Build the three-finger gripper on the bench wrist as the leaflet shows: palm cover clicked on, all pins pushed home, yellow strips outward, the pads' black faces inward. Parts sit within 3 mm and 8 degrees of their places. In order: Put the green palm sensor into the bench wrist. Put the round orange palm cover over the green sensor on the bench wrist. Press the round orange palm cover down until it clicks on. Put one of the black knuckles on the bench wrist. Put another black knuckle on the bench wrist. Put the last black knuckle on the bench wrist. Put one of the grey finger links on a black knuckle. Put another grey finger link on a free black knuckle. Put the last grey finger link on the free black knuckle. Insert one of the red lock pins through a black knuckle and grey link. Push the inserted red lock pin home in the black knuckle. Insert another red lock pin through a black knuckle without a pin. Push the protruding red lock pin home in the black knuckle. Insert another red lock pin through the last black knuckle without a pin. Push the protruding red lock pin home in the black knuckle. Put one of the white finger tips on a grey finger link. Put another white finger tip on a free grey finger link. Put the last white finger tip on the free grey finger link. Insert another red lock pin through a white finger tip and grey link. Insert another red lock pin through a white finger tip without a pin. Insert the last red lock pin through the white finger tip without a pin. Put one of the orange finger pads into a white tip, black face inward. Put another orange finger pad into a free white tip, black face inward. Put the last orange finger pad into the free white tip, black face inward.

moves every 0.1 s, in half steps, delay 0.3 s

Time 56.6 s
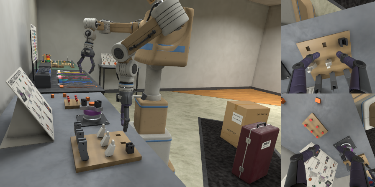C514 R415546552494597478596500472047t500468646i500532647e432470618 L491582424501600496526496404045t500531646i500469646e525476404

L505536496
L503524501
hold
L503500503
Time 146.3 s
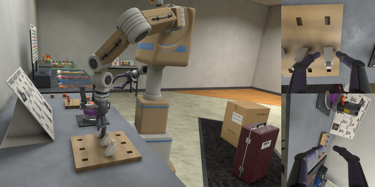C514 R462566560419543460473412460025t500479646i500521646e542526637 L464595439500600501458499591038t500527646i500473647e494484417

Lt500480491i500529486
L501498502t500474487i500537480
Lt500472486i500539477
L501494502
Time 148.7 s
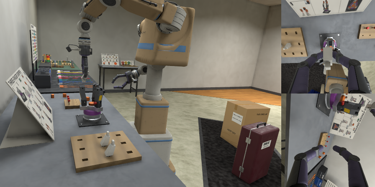C514 R462566560419543460473412460025t500479646i500521646e542526637 L430542490501600499460501592019t500517645i500482646e467449457

hold
hold
hold
hold
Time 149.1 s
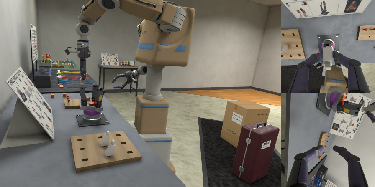C514 R462566560419543460473412460025t500479646i500521646e542526637 L429544491500600499460501591019t500517645i500482646e466452459

hold
L504498499
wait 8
L502504499499500498500
L500510500
L501510502499500498500
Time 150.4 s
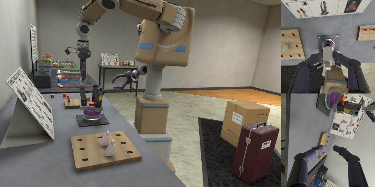C514 R462566560419543460473412460025t500479646i500521646e542526637 L429545491500600499460500591019t500517645i500482646e466452459

L502508499
L504508499
L504508499
hold
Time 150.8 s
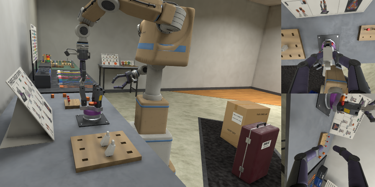C514 R462566560419543460473412460025t500479646i500521646e542526637 L428547491501600499460501591019t500517645i500482646e466453460

hold
hold
hold
L502498499
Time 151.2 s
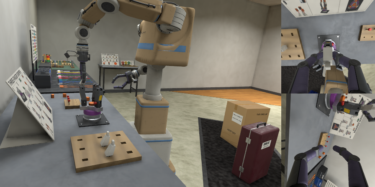C514 R462566560419543460473412460025t500479646i500521646e542526637 L429549491501600499460502591019t500517645i500482646e465455461

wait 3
L503502501
L503510501
L503512501
L502512499
L502510499
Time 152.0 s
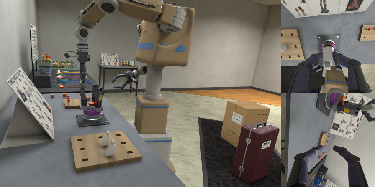C514 R462566560419543460473412460025t500479646i500521646e542526637 L428550491501600499460502591019t500517645i500482646e465455461

L502506499
hold
hold
hold
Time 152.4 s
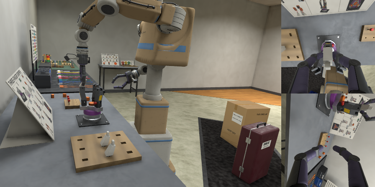C514 R462566560419543460473412460025t500479646i500521646e542526637 L428552491501600499460502591019t500517645i500482646e465457461

Lt500486494i500521491
Lt500501500i500501500
L504500500t500502500i500498500
Lt500504500i500496500
Lt500510500i500490500
Lt500512500i500488500
Lt500508500i500492500
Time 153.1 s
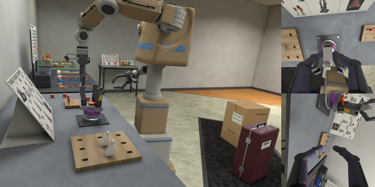C514 R462566560419543460473412460025t500479646i500521646e542526637 L428552491501600499460502591023t500519645i500480646e465457461

Li500497500
L502488499
L500474500
L499454498
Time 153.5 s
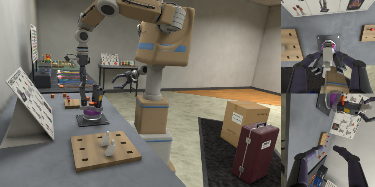C514 R462566560419543460473412460025t500479646i500521646e542526637 L428553491501600499460502591045t500530645i500469646e465457461

L500434496t500500501
L502432471500498500500
L505446431
L517472401
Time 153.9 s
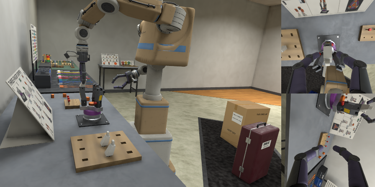C514 R462566560419543460473412460025t500479646i500521646e542526637 L428547491501600499460501591045t500531645i500469646e466454461

L538504388
L555530388
L565544399500500500500
L570550410
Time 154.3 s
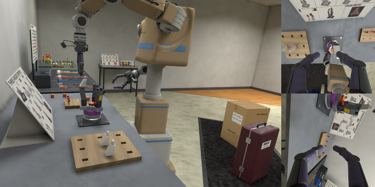C514 R462566560419543460473412460025t500479646i500521646e542526637 L429537478501600499459501591045t500531646i500469646e470447450

L575556412500500500500
L575558417
L574560421501500502500e568544432
L576566425e572556437
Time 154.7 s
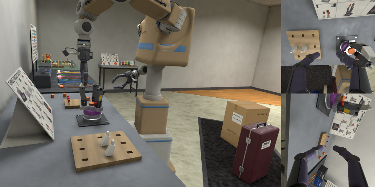C514 R462566560419543460473412460025t500479646i500521646e542526637 L441546455501600499459501591045t500531646i500469646e481451430

L573568430e570556449
Re500500500 L569574434500498500500e568562460
L563584441
L545584456
